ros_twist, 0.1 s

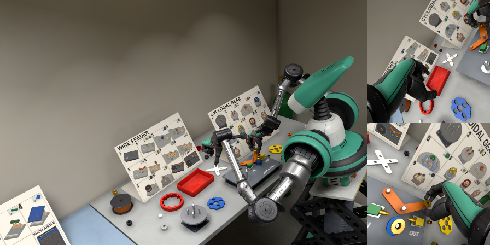R 407 -15 75, -1 0 -100, 94 -35 0, 22, tips 15 28 124, 24 65 125, 6 66 125, -10 42 56, -22 42 51. L 454 306 205, 17 5 -98, -76 64 -10, 33, tips 15 -14 124, 15 -79 126, 7 -44 74, -10 -41 66, -21 -39 59. Base. Camera -352 1464 1169, 56 -68 -48, -81 -58 -12

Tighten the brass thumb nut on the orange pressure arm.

right_twist: {linear: {x: -0.002, y: -0.002, z: -0.005}, angular: {x: 0.02, y: 0.00, z: 2.19}}
right_gripper: {position: 0.025}
right_thumb: {thumb_x: 0.000, thumb_y: 0.000, thumb_z: 0.000}
right_index: {index_x: 0.000, index_y: 0.000, index_z: 0.000}
right_middle: {middle_x: 0.000, middle_y: 0.000, middle_z: 0.000}
right_ring: {ring_x: 0.000, ring_y: 0.000, ring_z: 0.000}
right_little: {little_x: 0.000, little_y: 0.000, little_z: 0.000}
left_twist: {linear: {x: 0.000, y: 0.000, z: 0.000}, angular: {x: 0.00, y: 0.00, z: 0.00}}
left_gripper: {position: 0.033}
left_thumb: {thumb_x: 0.000, thumb_y: 0.000, thumb_z: 0.000}
left_index: {index_x: 0.000, index_y: 0.000, index_z: 0.000}
left_middle: {middle_x: 0.000, middle_y: 0.000, middle_z: 0.000}
left_ring: {ring_x: 0.000, ring_y: 0.000, ring_z: 0.000}
left_little: {little_x: 0.000, little_y: 0.000, little_z: 0.000}
cmd_vel: {linear: {x: 0.000, y: 0.000}, angular: {z: 0.00}}
